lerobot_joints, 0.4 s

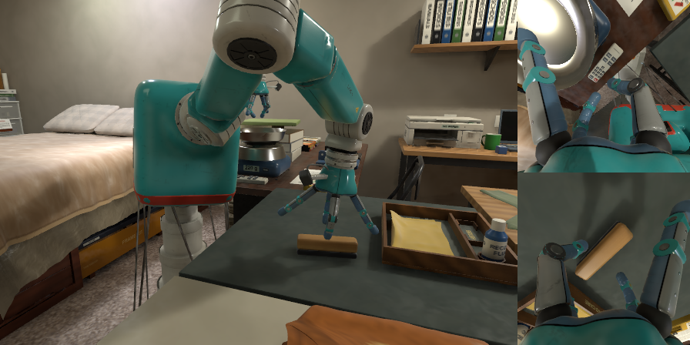R joints 50 119 -62 139 106 -66 -29, 243 -425 842, -12 6 -99, 49 87 0, 61, tips 0 -37 123, 95 0 110, 0 37 123, -92 0 112. L joints 94 76 -52 125 -61 104 33, 336 248 1026, 0 0 -100, 73 -69 0, 18, tips 0 16 123, 94 0 110, 0 -16 123, -93 0 111. Torso joints 331. Base. Camera -96 -948 1095, 33 91 -23, 94 -34 0
{"right_j1.pos": 50.1, "right_j2.pos": 119.3, "right_j3.pos": -61.6, "right_j4.pos": 138.7, "right_j5.pos": 106.1, "right_j6.pos": -66.5, "right_j7.pos": -28.6, "right_grip.pos": 49, "right_thumb_x.pos": 0.0, "right_thumb_y.pos": -37.4, "right_thumb_z.pos": 123.1, "right_index_x.pos": 95.0, "right_index_y.pos": 0.0, "right_index_z.pos": 109.7, "right_middle_x.pos": 0.0, "right_middle_y.pos": 37.3, "right_middle_z.pos": 123.3, "right_ring_x.pos": -92.1, "right_ring_y.pos": 0.0, "right_ring_z.pos": 112.1, "left_j1.pos": 94.5, "left_j2.pos": 76.2, "left_j3.pos": -52.0, "left_j4.pos": 125.3, "left_j5.pos": -60.9, "left_j6.pos": 103.5, "left_j7.pos": 32.6, "left_grip.pos": 14, "left_thumb_x.pos": 0.0, "left_thumb_y.pos": 16.1, "left_thumb_z.pos": 123.1, "left_index_x.pos": 94.4, "left_index_y.pos": 0.0, "left_index_z.pos": 110.2, "left_middle_x.pos": 0.0, "left_middle_y.pos": -15.6, "left_middle_z.pos": 123.2, "left_ring_x.pos": -93.5, "left_ring_y.pos": 0.0, "left_ring_z.pos": 111.0, "t1.pos": 330.7, "forward.pos": 0.0, "left.pos": 0.0, "turn_left.pos": 0.0}

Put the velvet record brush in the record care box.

{"right_j1.pos": 47.4, "right_j2.pos": 116.9, "right_j3.pos": -63.6, "right_j4.pos": 137.9, "right_j5.pos": 102.3, "right_j6.pos": -64.0, "right_j7.pos": -27.7, "right_grip.pos": 49, "right_thumb_x.pos": 0.0, "right_thumb_y.pos": -37.5, "right_thumb_z.pos": 123.1, "right_index_x.pos": 96.9, "right_index_y.pos": 0.0, "right_index_z.pos": 108.5, "right_middle_x.pos": 0.0, "right_middle_y.pos": 38.0, "right_middle_z.pos": 122.6, "right_ring_x.pos": -96.1, "right_ring_y.pos": 0.0, "right_ring_z.pos": 108.2, "left_j1.pos": 94.5, "left_j2.pos": 76.2, "left_j3.pos": -52.0, "left_j4.pos": 125.4, "left_j5.pos": -60.9, "left_j6.pos": 103.5, "left_j7.pos": 32.6, "left_grip.pos": 15, "left_thumb_x.pos": 0.0, "left_thumb_y.pos": 16.3, "left_thumb_z.pos": 123.2, "left_index_x.pos": 96.9, "left_index_y.pos": 0.0, "left_index_z.pos": 107.8, "left_middle_x.pos": 0.0, "left_middle_y.pos": -15.9, "left_middle_z.pos": 123.3, "left_ring_x.pos": -96.4, "left_ring_y.pos": 0.0, "left_ring_z.pos": 107.9, "t1.pos": 330.7, "forward.pos": 0.0, "left.pos": 0.0, "turn_left.pos": 0.0}
